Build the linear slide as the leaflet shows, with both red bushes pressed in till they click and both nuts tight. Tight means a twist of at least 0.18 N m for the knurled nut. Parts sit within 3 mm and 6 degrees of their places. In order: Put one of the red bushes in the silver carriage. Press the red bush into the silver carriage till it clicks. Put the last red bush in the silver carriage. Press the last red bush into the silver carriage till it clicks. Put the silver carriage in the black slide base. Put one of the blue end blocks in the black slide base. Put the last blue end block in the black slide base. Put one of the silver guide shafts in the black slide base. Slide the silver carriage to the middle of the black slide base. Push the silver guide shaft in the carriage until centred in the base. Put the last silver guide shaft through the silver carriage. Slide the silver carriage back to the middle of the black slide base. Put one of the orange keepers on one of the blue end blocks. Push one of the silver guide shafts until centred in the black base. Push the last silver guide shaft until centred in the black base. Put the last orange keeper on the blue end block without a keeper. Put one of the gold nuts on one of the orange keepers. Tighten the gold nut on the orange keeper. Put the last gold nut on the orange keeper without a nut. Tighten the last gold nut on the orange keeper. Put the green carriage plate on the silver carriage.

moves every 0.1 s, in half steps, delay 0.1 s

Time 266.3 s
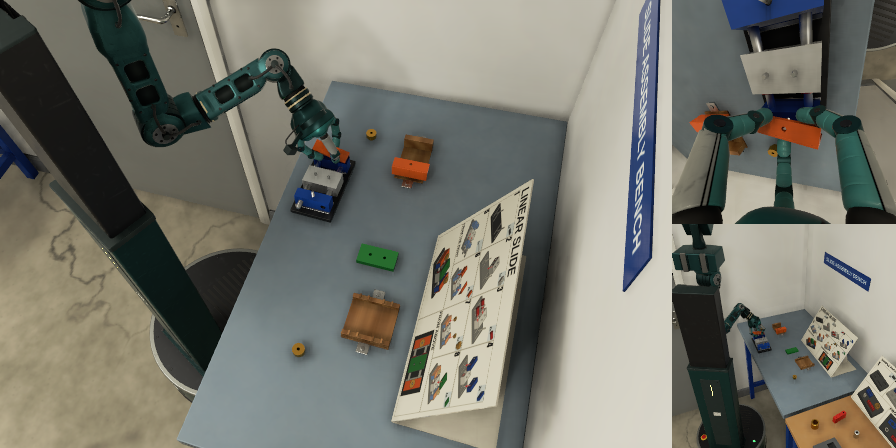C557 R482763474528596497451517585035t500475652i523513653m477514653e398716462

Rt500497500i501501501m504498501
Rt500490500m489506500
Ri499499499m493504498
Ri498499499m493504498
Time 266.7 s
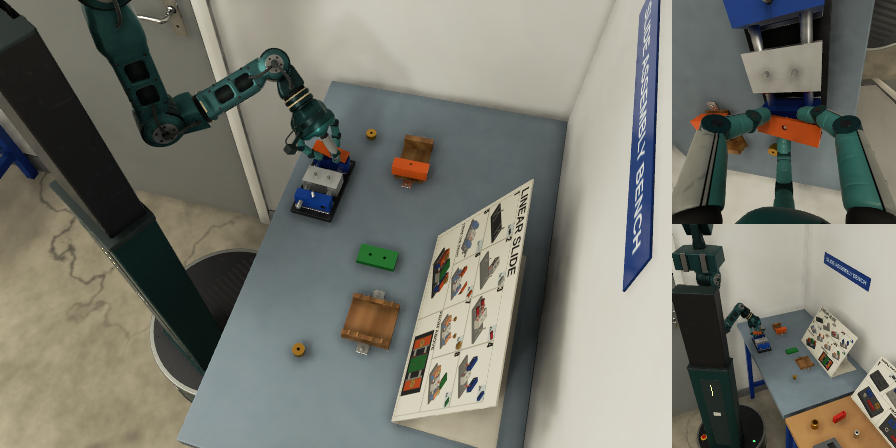C557 R482762474528596497451517585042t500469652i523513653m474515655e397716462

Ri498499498m491505498
Rm489507499
Rm491505500
Ri501500500m495503501
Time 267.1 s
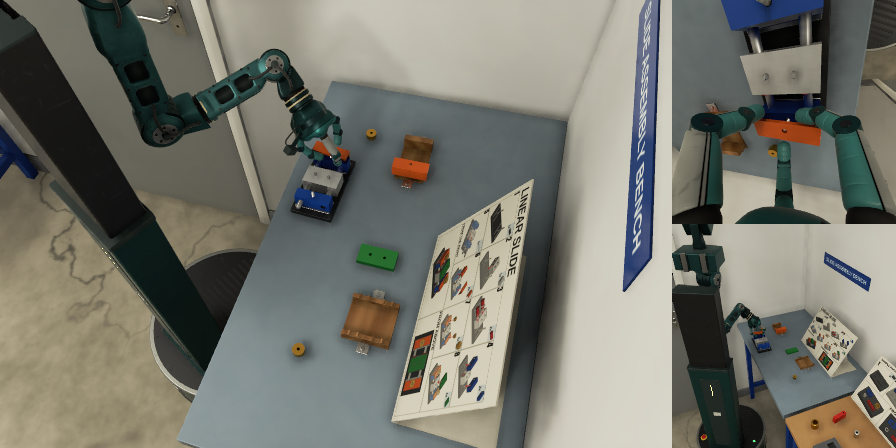C557 R482763473528596497451517585051t500465652i521512652m463521653e397716462

Ri501501501
Ri502501502
Ri502501502
hold
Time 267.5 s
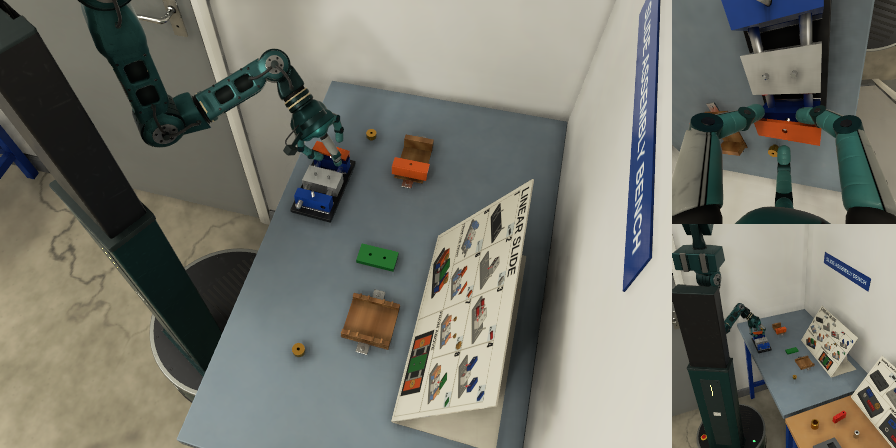C557 R482763473528596497451517585055t500465652i522513653m460523654e397716462

hold
R499500498
R499500496i501501500
R498500494
R496500493i500500499
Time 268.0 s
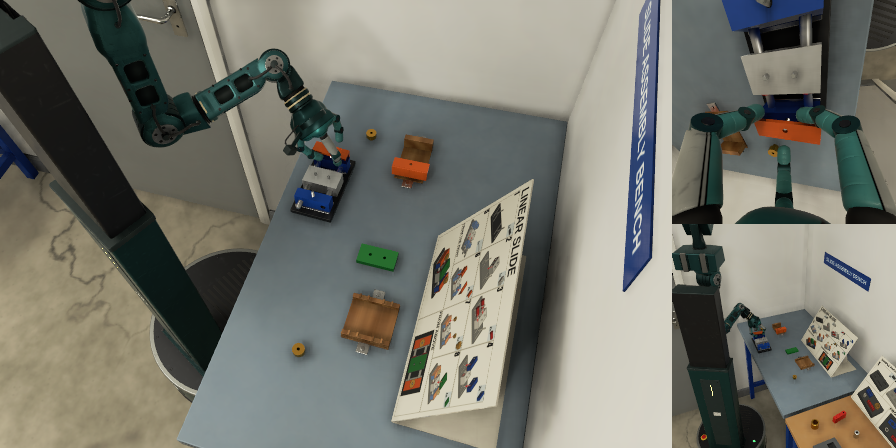C557 R482763473528596497451517585055t500465652i522513653m460523654e397716462

R496500493i500500499
R496500493
R498500494
R498500494m500500499
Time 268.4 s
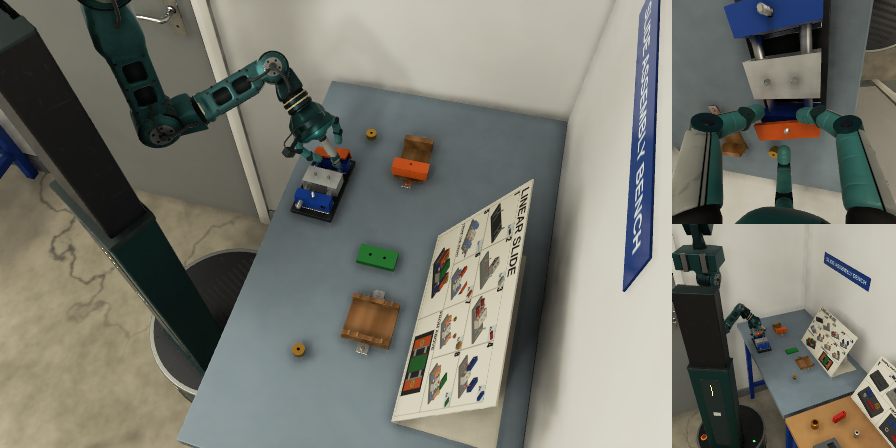C557 R481763472528596497451517585055t500465652i522513652m460523654e396716461

R498500494
R498500494
hold
hold
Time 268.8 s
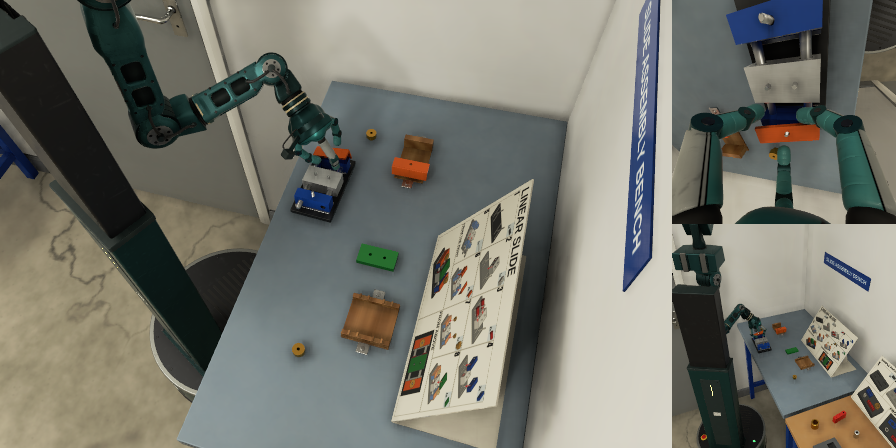C557 R480763470528596497451517585055t500465652i522513652m460523653e395716461

hold
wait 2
R502484499
R503470500500502503500
R507470502502508511500
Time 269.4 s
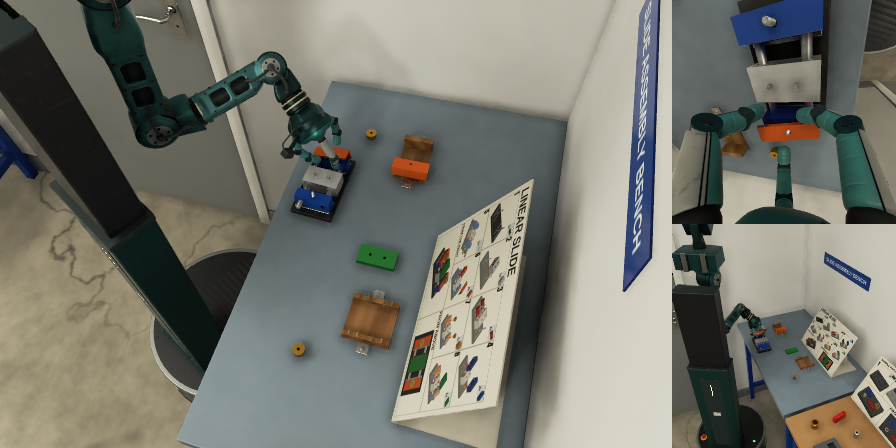C557 R481761470528596497451517585055t500465652i522513652m460523653e395716461

R512482505504514520500
R517490507505518524500
R517494507504520526500
R515496505505520527500
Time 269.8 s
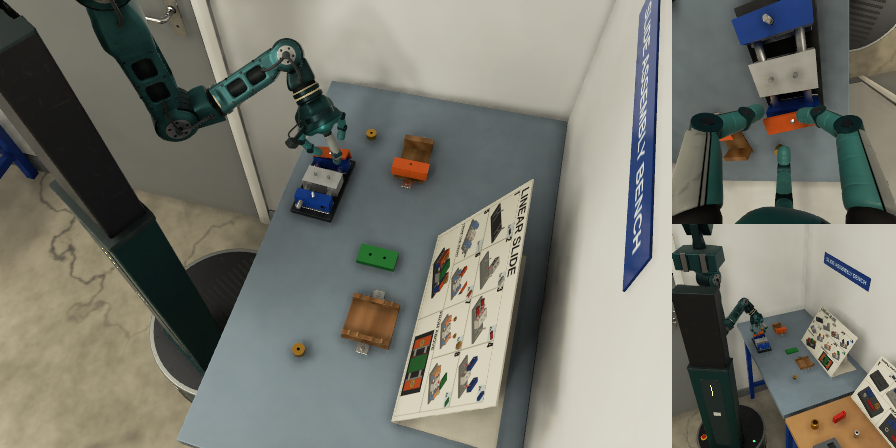C557 R483757471512599498460507591055t500465652i522513652m460523653e409716466

R514498504505518524500
R507500502503510516500
hold
hold
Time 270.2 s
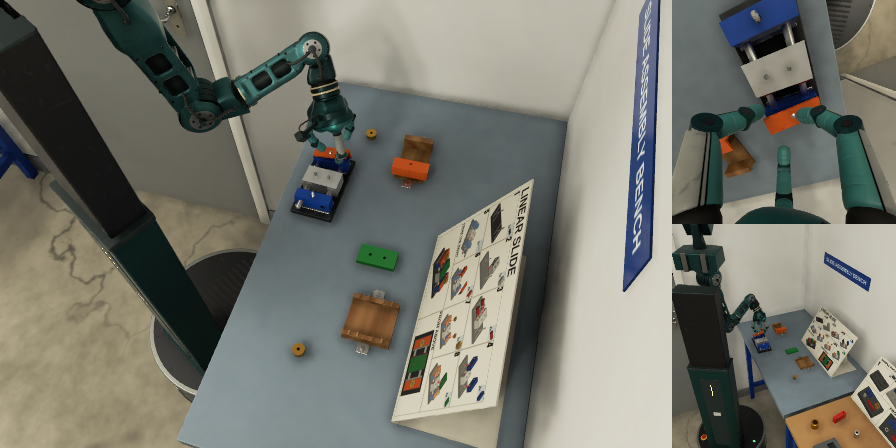C557 R484757472500600500467500594055t500465652i522513652m460523653e417714469

hold
hold
Rt500487501i511506501m505497500
Rt500474501i516509503
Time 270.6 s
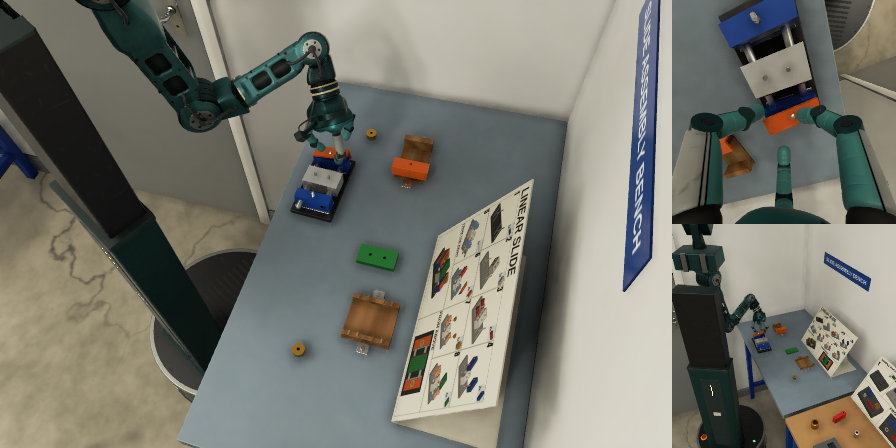C557 R484757472500600499467500594057t500462652i524514652m461523653e417714469

Ri518510503
Rt500482500i518510502
Rt500489500i518510500
Rt500491501i518510499
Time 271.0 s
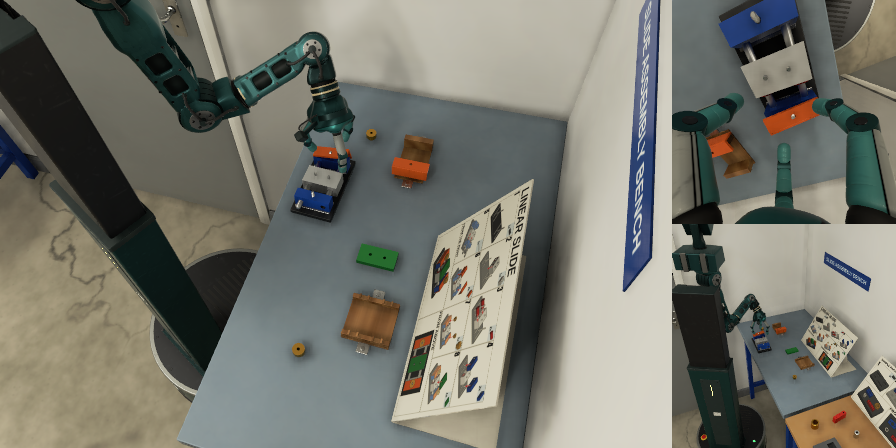C557 R484757472500600499467500594089t500436653i546526655m465520653e417714469

Rt500492501i518510498
Rt500492500i514508498
Rt500491499i511506498
Rt500491499i508505499
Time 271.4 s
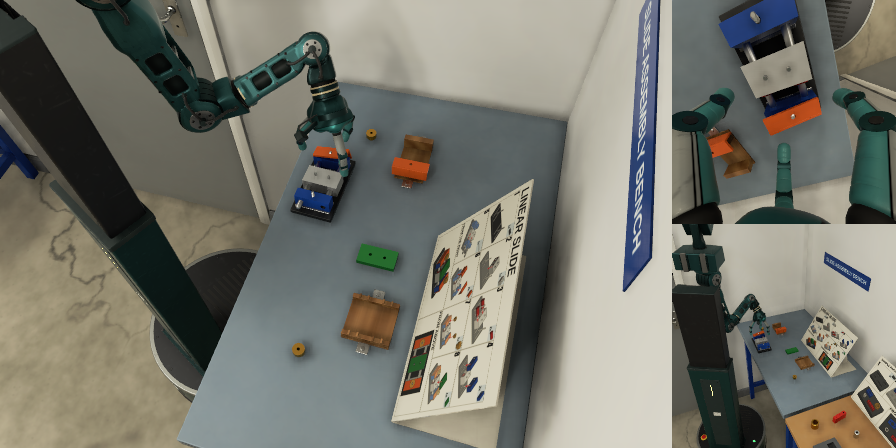C557 R484757472500600499467500594110t500425654i564537653m465520653e417714469

Rt500492499
Rt500493499
R502502499t500496499
R504520502t500499500
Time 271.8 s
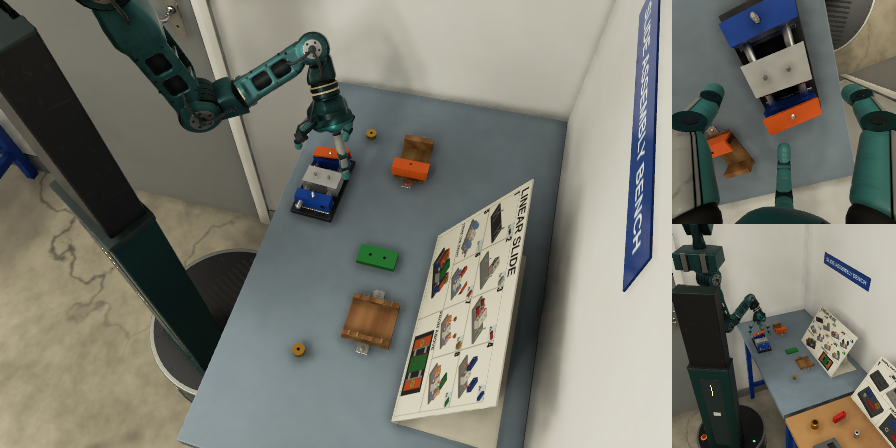C557 R484757472500600499467500594120t500416652i570540653m465520653e417714469

R504538505t500501500
R505552506t500502500
R504554505502500499500t500502500
R503546500t500502500
